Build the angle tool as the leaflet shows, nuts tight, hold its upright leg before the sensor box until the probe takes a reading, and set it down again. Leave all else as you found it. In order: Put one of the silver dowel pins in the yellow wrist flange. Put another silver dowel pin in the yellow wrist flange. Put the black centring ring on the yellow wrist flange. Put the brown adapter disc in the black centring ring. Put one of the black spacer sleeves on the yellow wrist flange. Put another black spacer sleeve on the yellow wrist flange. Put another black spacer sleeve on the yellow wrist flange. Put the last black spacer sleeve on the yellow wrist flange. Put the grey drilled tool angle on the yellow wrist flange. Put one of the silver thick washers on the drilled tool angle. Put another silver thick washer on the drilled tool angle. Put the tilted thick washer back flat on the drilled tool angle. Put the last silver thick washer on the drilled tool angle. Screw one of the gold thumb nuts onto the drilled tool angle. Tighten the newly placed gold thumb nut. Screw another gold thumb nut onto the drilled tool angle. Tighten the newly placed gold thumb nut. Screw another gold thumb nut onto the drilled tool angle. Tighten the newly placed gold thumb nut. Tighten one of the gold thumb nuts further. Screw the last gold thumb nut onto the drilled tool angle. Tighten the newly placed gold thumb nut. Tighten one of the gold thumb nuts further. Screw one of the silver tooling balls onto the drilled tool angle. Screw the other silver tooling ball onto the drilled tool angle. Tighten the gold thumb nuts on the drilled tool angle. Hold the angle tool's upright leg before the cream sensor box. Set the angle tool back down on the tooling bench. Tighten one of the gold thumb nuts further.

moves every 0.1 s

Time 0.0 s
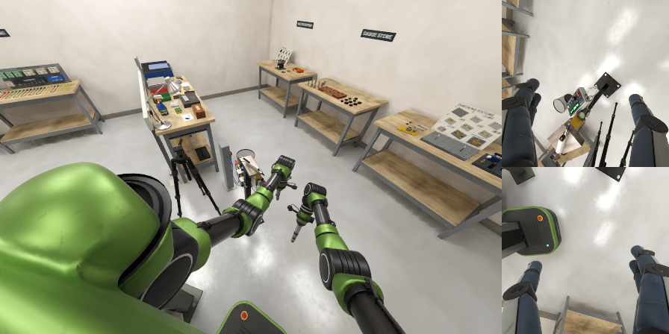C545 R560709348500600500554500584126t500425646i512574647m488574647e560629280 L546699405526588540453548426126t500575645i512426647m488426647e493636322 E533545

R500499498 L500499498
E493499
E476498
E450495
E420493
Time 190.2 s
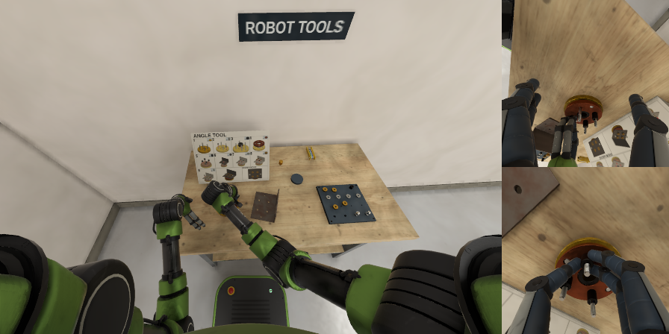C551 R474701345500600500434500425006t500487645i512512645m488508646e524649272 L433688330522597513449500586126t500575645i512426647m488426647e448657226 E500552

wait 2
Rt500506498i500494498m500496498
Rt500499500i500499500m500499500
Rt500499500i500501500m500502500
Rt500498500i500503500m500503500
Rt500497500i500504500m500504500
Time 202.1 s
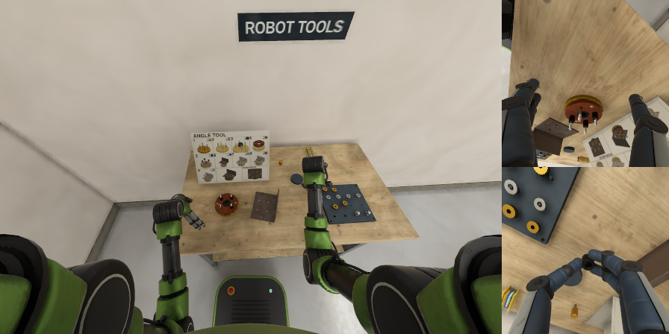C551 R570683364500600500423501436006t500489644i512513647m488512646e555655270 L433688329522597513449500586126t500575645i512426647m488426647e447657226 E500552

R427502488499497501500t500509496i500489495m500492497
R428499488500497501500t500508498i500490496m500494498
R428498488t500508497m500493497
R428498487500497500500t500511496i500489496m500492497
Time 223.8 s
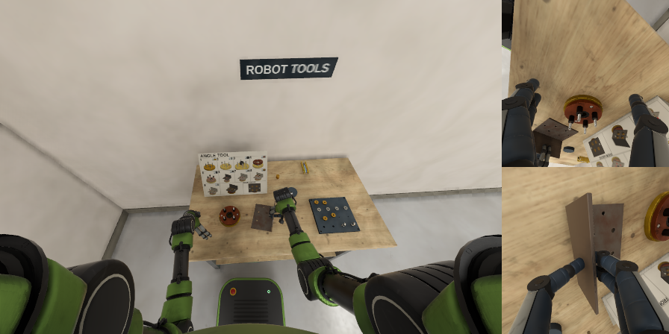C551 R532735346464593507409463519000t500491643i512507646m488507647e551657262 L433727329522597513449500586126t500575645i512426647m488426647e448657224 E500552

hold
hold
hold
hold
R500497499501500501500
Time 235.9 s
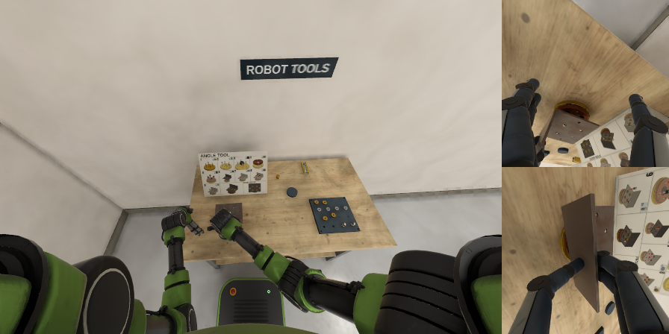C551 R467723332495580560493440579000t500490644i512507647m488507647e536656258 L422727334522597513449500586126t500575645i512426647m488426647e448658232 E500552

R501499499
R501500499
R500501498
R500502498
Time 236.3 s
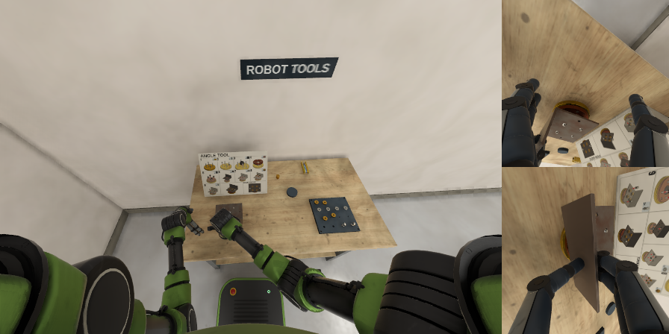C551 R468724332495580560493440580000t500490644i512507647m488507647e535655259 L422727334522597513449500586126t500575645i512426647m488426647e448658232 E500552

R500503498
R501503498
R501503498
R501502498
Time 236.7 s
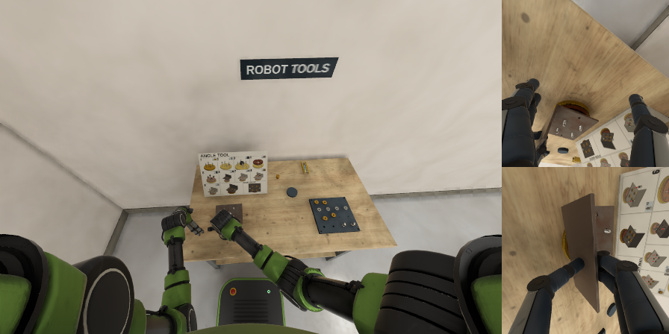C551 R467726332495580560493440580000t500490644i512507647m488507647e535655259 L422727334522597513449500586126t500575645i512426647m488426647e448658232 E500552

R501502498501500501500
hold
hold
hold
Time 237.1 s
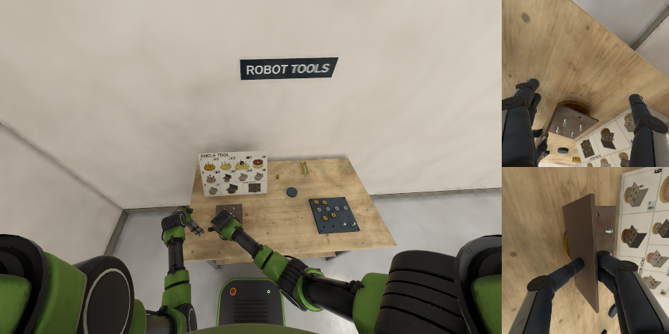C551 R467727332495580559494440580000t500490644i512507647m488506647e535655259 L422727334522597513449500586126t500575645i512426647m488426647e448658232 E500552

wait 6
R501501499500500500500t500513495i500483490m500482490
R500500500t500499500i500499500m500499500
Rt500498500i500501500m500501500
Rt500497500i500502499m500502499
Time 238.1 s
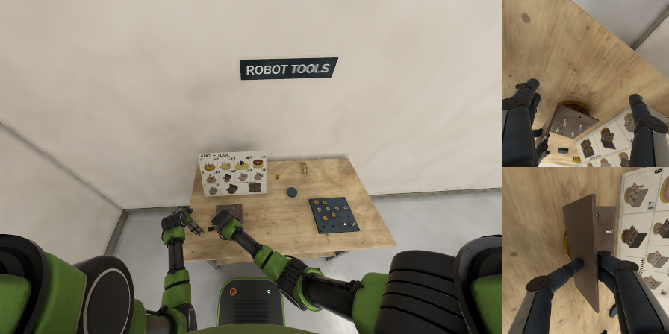C551 R467727333494580559494441580003t500489644i512509648m488509648e535655260 L422727335522597514449500586126t500575645i512426647m488426647e448658232 E500552

R501501499t500496500i500503499m500503499
Rt500492500i500509499m500510499
Rt500483501i500517499m500518499
Rt500487501i500514500m500514500
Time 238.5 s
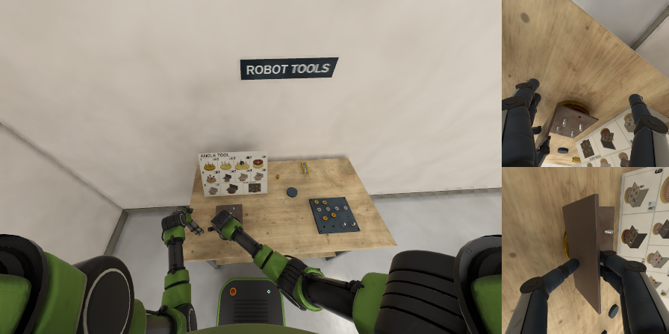C551 R467727332495580559494440580015t500483644i512515646m488515646e535655259 L422727334522597513449500586126t500575645i512426647m488426647e448658232 E500552

Rt500494501i500508500m500508500
Rm500502500
hold
R501499499
hold
R501498499
hold
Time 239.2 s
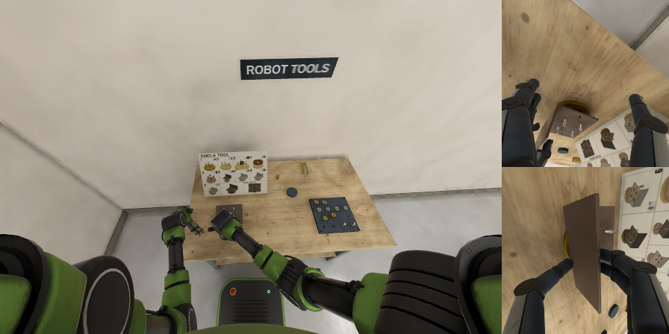C551 R467727332495580559494440580035t500474645i512526646m488525646e535655259 L422727334522597513449500586126t500575645i512426647m488426647e448658232 E500552

hold
hold
R501493499t500502500i500497500m500498500
R501486499t500506498i500496499m500496499
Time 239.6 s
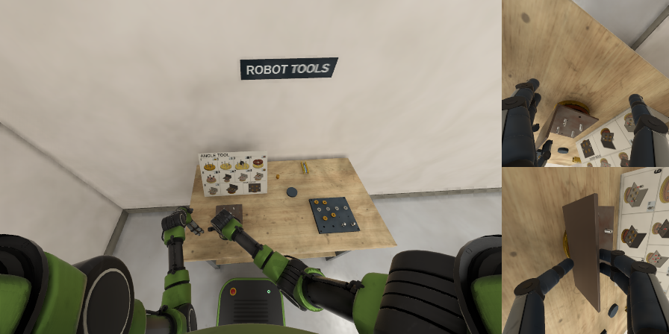C551 R467726332495580559494440580033t500475645i512524646m488525646e535655259 L422727334522597513449500586126t500575645i512426647m488426647e448658232 E500552

R501474500t500502500i500498500m500498500
R503465502t500506498i500496499m500495499
R508459503500502500500t500498501i500501501m500501501
R514460505499505501500t500498501i500501501m500501501
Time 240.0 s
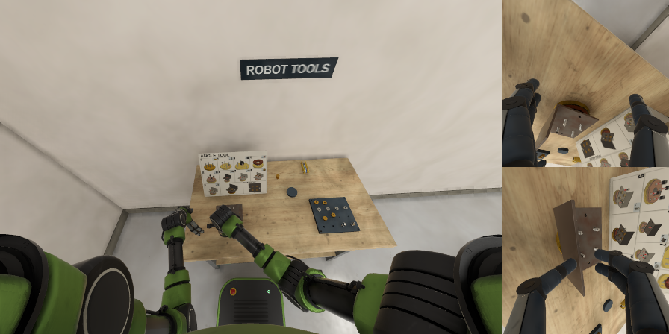C551 R468715333495580559494440580027t500478645i512522646m488522646e536656259 L422727334522597514449500586126t500575645i512426647m488426647e448658232 E500552

R525468508498511503500
R535476512497517505500
R542484514496522507500
R546489515496524507500
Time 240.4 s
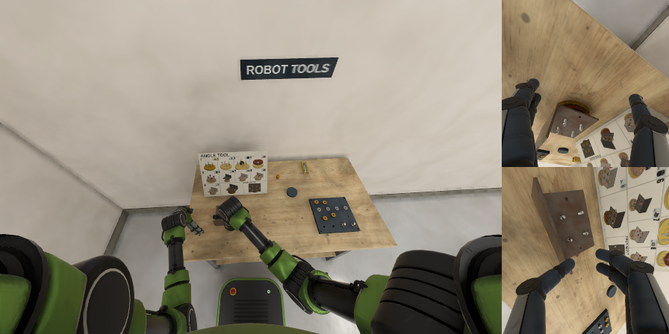C551 R477708336500582557509443582030t500476645i512523647m488523647e540656258 L422727334522597514449500586126t500575645i512426647m488426647e448658232 E500552

R549493514496525507500
R552495513496525507500
R554497511496525508500
R555497510496524508500
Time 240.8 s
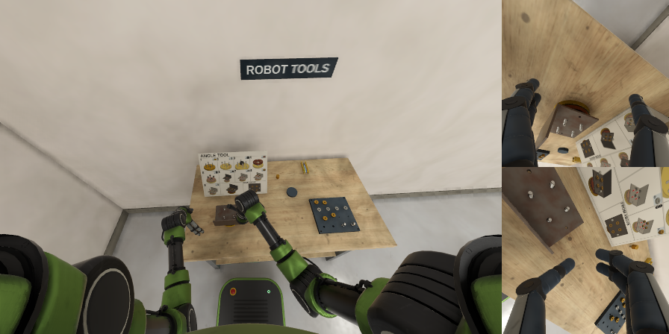C551 R495707341508585551538450577030t500476645i512523647m488523647e545657256 L422727334522597514449500586126t500575645i512426647m488426647e448658232 E500552

R555497508496524508500
R554497507496524507500
R552498507496525507500
R550499508496525507500
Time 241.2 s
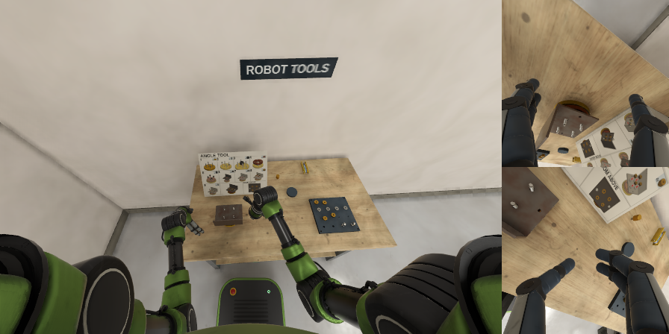C551 R512706344514589544561457566030t500476645i512523647m488523647e550658253 L422727334522597514449500586126t500575645i512426647m488426647e448658232 E500552

R550499509496525507500
R551499509496525507500
R552498510496525507500
R553498511496525508500
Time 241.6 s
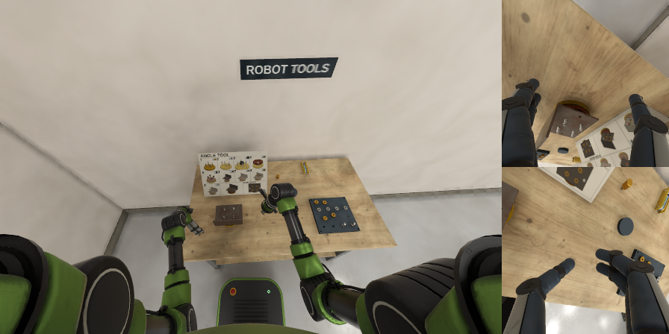C551 R528706347517592535580466549030t500476645i512523647m488523647e552658252 L422727334522597514449500586126t500575645i512426647m488426647e448658232 E500552

R552498511496524508500
R551498510496524508500
R551498510496524507500
R552498510496525507500
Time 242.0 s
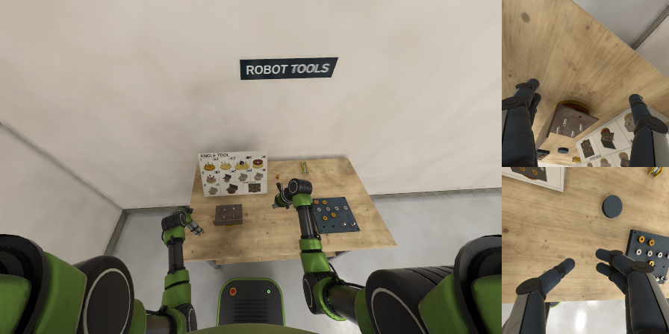C551 R544706351517595526593476527030t500476645i512523647m488523647e554658254 L422727334522597514449500586126t500575645i512426647m488426647e448658232 E500552

R553499510496525507500
R553499509495525507500
R553499508495524507500
R553498508496524507500
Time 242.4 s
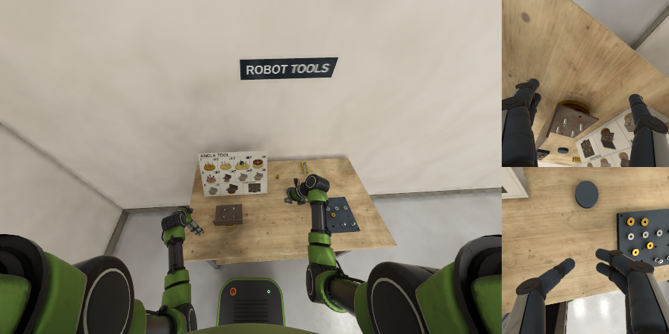C551 R561705354515597517599485502030t500476645i512523647m488523647e556657259 L422727334522597514449500586126t500575645i512426647m488426647e448658232 E500552

R552498508496524507500
R552498509496525507500
R552499508496525507500
R553500508496525507500
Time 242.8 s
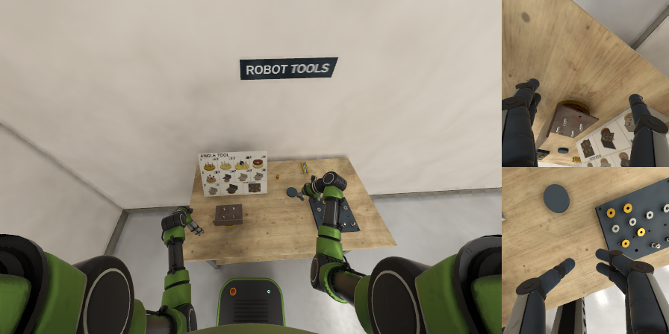C551 R577705357510599509597492476030t500476645i512523647m488523647e561656265 L422727334522597514449500586126t500575645i512426647m488426647e448658232 E500552

R552501507496524507500
R552501506496524507500
R551501505496523507500
R548501504496521506500
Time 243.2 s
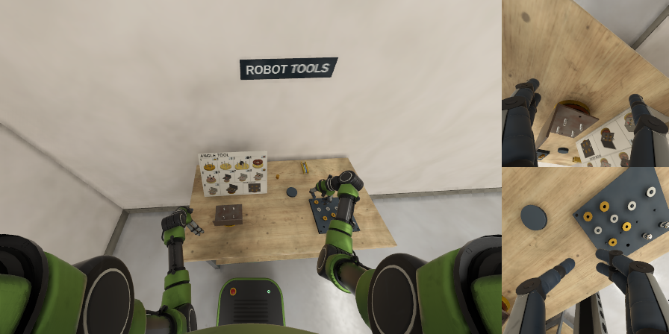C551 R593706359503600502588498452030t500476645i512523647m488523647e567654271 L422727334522597514449500586126t500575645i512426647m488426647e448658232 E500552

R541501503497515504500
R531500502499509502500
R519500501500504501500
hold
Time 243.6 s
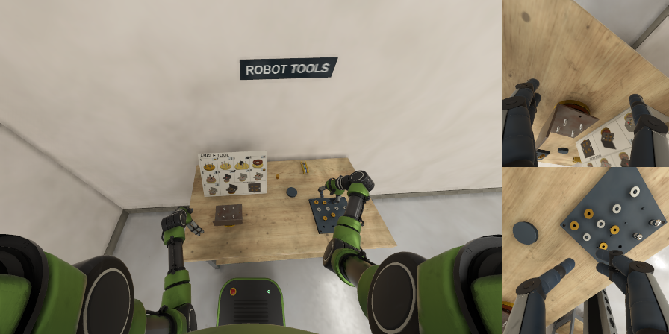C551 R603707359500600500582500443030t500476645i512523647m488523647e572651275 L422727334522597513449500586126t500575645i512426647m488426647e447658232 E500552

R502499500
hold
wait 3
R498499499
hold
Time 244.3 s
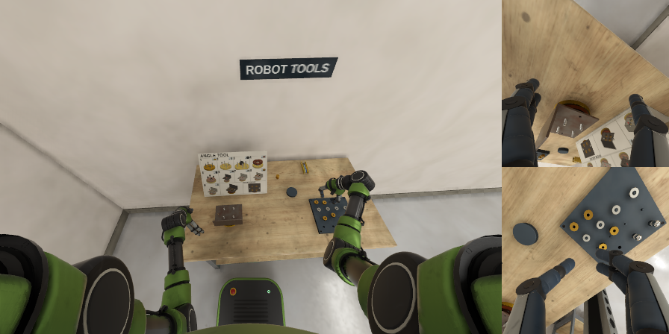C551 R603706360500600500582500443030t500476645i512523647m488523647e573651275 L422727334522597513449500586126t500575645i512426647m488426647e447658232 E500552

hold
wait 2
R500500499
R500502499e501503501 L500499499e500503500
R500506499e501506501 Le500507500
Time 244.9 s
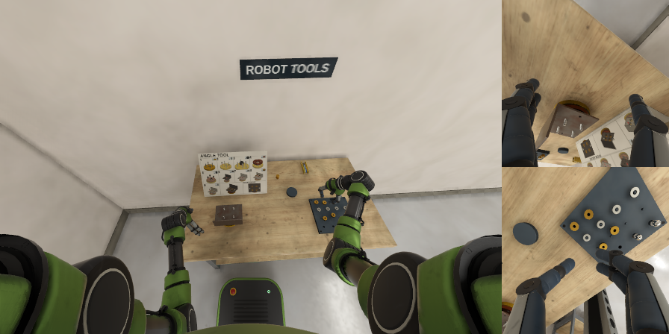C551 R603707360500600500582500443030t500476645i512523647m488523647e573651275 L422727334522597514449500586126t500575645i512426647m488426647e447658232 E500552

R500510499e500511501 Le500511499
R499514499e500514501 Le500515499
R499517499e500518501 Le500518499
R499520499e500521501 Le500522499
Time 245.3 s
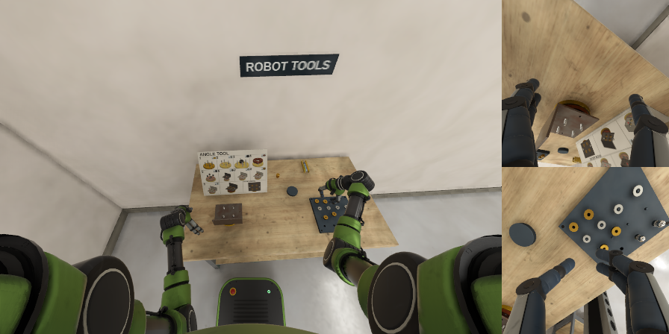C551 R603707360500600500582500443030t500476645i512523647m488523647e573651275 L422723334522597514449500586126t500575645i512426647m488426647e448658231 E500552

R499523499e500524501 Le500525499
R500525499e500526501 Le500527500
R500527499e500527501 Le500528500
R500528499e500528501 Le500528501
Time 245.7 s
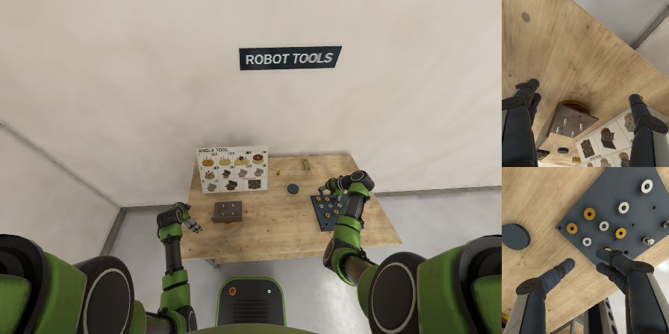C551 R603707360500600500582500443030t500476645i512523647m488523647e573651275 L422715334522597514449499586126t500575645i512426647m488426647e448658230 E500552

R500528499e500528501 Le499529502
R499527499e500528501 Le499529502
R499526499e500528501 Le499528503
R499524499e500526501 Le499526504
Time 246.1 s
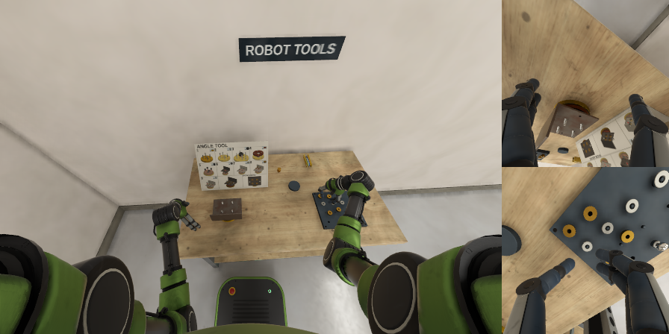C551 R603707360500600500582500443030t500476645i512523647m488523647e573651275 L422706334522597514449500586126t500575645i512426647m488426647e448658231 E500552

R500521499e500523501 Le499524504
R500518499e500519501 Le499520504
R500514499e500515501 L499500499e499516504
R500510499
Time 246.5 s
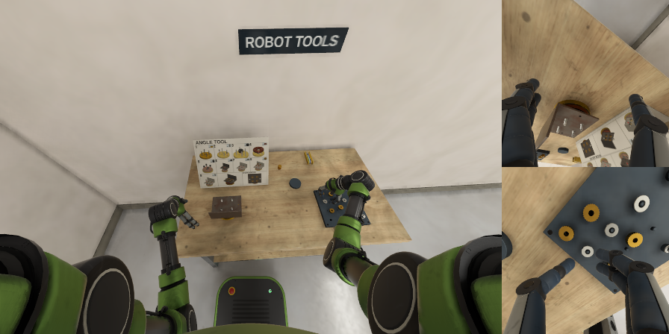C551 R603706360500600500582500443030t500476645i512523647m488523647e573651275 L422699334522597514449500586126t500575645i512426647m488426647e448658231 E500552

R499506499
hold
hold
hold
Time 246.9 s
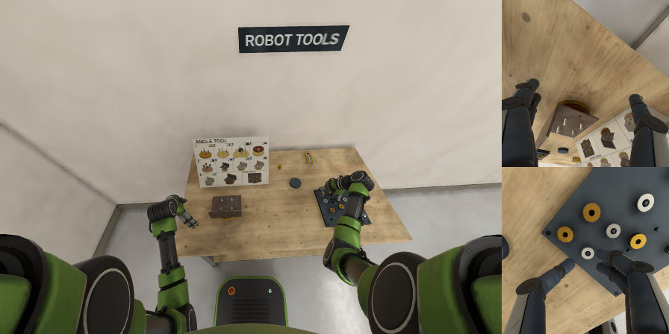C551 R603707360500600500582500443030t500476645i512523647m488523647e573651275 L422698334522597514449500586126t500575645i512426647m488426647e448658232 E500552

R500500499
R500502499
R501504499
R502509499
R502513499
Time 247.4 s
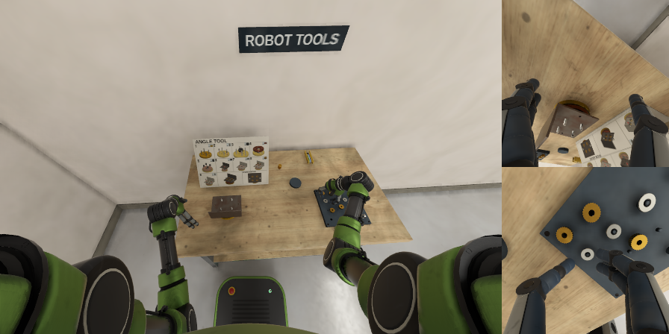C551 R603708360500600500582500443030t500476645i512523647m488523647e573651275 L422698334522597514449500586126t500575645i512426647m488426647e448658232 E500552

R502516499
R501516498
R500513498500500500500
R499509498
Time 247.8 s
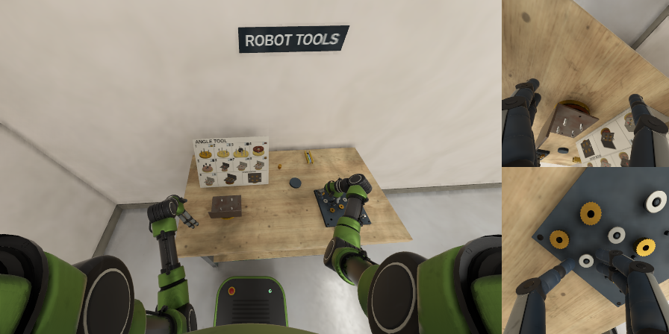C551 R603713360500600500582500443030t500476645i512523647m488523647e573651276 L422698334522597513449500586126t500575645i512426647m488426647e448658232 E500552

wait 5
R499500499
R499499499
Ri500499500
hold
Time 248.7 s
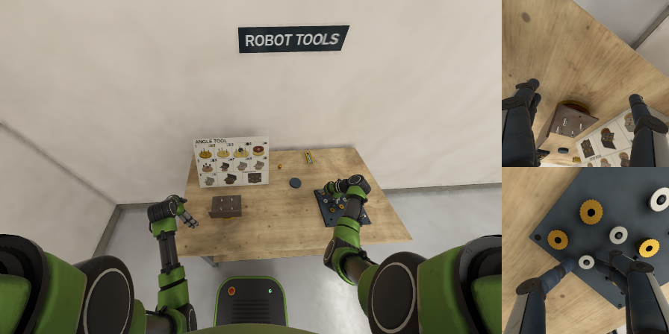C551 R603714360500600500582500443030t500476645i512523647m488523647e573651276 L422698334522597513449500586126t500575645i512426647m488426647e448658232 E500552

hold
R499499499t500505500i500495500m500495500
Ri500495500
Rt500505500i500495500m500494500
Rt500505500i500495500m500494500
